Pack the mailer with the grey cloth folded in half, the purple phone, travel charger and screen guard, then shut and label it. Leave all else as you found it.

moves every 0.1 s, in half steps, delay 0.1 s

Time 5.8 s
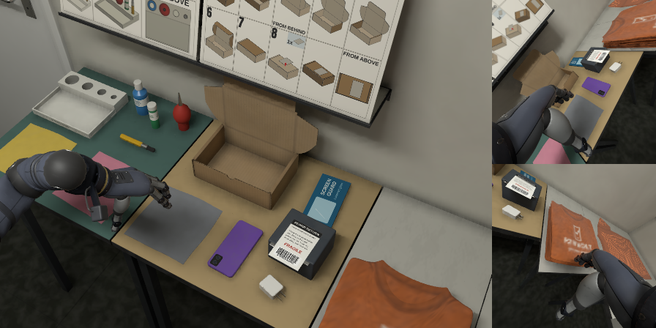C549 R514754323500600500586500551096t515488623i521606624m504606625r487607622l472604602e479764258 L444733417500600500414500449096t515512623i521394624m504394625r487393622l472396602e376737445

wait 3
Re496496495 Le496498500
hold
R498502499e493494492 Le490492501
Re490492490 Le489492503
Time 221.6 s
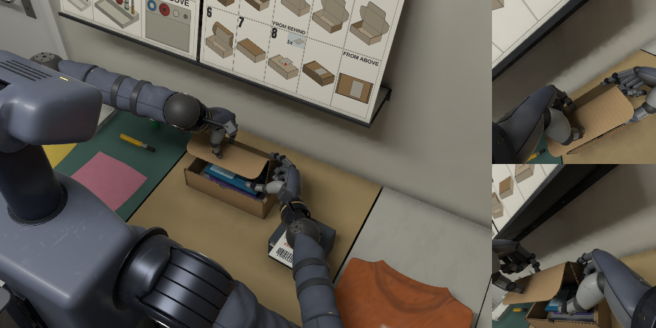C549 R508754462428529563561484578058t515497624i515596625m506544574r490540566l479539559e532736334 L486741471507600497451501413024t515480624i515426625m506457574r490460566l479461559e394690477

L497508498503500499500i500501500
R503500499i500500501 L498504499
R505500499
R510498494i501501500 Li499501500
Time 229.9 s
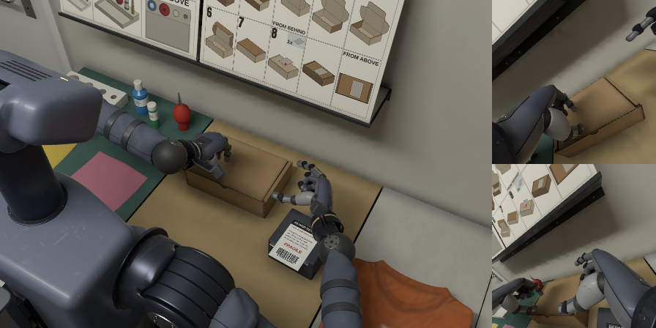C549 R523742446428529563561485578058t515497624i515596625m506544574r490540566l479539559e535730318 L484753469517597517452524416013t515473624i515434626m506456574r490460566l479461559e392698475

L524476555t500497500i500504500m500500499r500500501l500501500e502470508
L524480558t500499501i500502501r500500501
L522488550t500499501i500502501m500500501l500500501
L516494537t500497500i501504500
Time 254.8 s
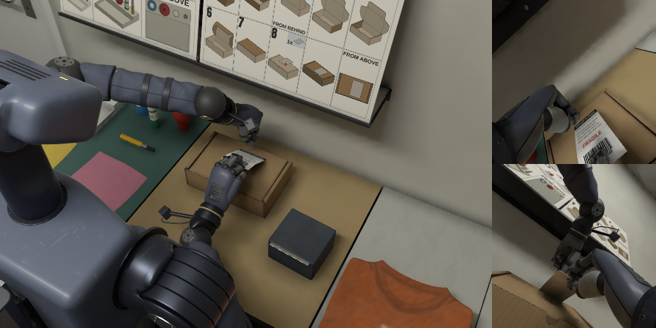C549 R492754468544533583515406529000t515541624i523553625m506552625r490543556l478542551e497754346 L501755487505600496435500424000t507455623i518454624m506457574r490459566l479461559e403691475

hold
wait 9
Rt501508497m500496498
hold
hold
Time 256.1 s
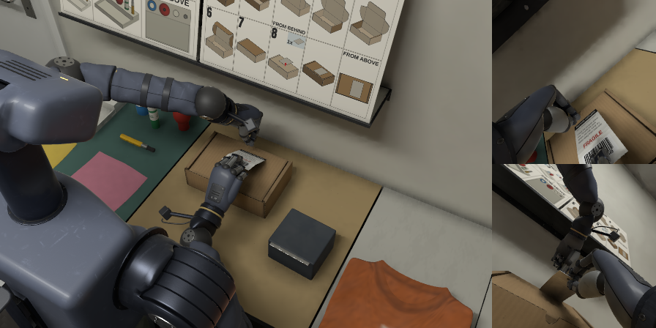C549 R492754468544533583515406529000t515541624i523553625m507552625r490543556l478542551e497754346 L501755487505600496435500424000t507455623i518454624m506457574r490459566l479461559e403691475

hold
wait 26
R500502500
R499506502
R499508502
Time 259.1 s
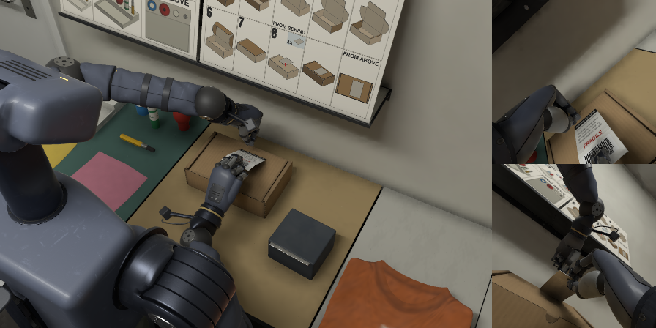C549 R492754468544533583515406529000t515541624i523553625m507552625r490543556l478542551e497754346 L501755487505600496435500424000t507455623i518454624m506457574r490459566l479461559e403691475

R500510500
R500512500501500498500
R500514500
R500512500502500501500
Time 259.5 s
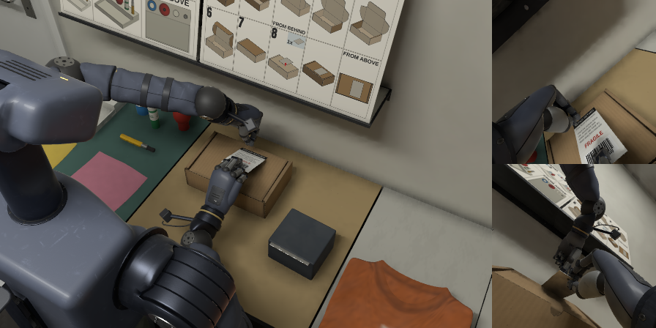C549 R492757468545532583515405529000t515541624i523553625m507552625r490543556l478542551e497754346 L501755487505600496435500424000t507455623i518454624m506457574r490459566l479461559e403691475

R501512498
R499512497
R498512496
R498508496
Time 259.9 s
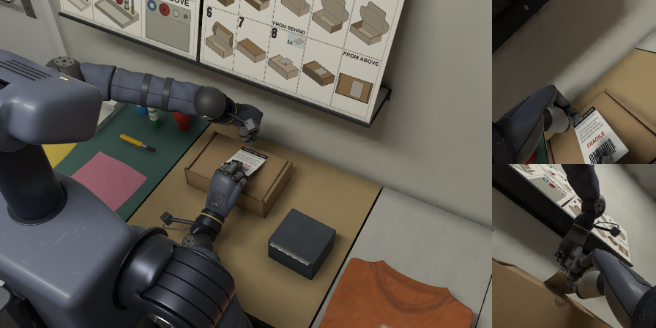C549 R492759468544532584515405528000t515541624i523553625m507552625r490543556l478542551e497754347 L501755487505600496435500424000t507455623i518454624m506457574r490459566l479461559e403691475

R498506496
hold
hold
hold
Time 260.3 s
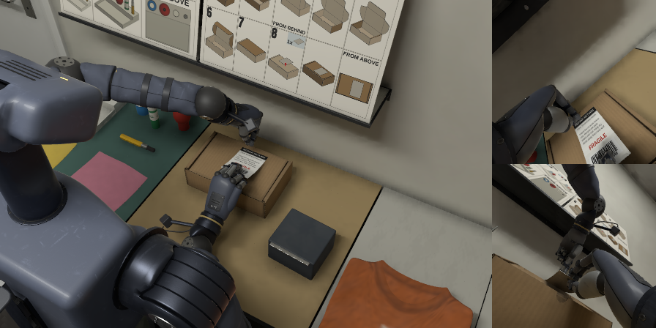C549 R491761467544532584515405528000t515541624i523553625m507552625r490543556l478542551e497754346 L501755487505600496435500424000t507455623i518454624m506457574r490459566l479461559e403691475

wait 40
L500502500
L500506500
L500510500
L500510500
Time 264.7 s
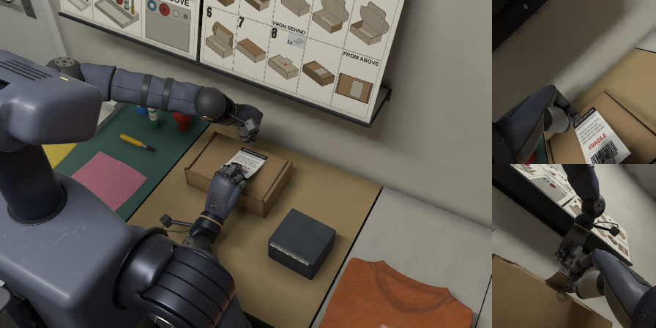C549 R491761467544532584515405528000t515541624i523553625m507552625r490543556l478542551e497754346 L501755487505600496435500424000t507455623i518454624m506457574r490459566l479461559e403691475

L500510500
L501510498
L501510498
L500510500
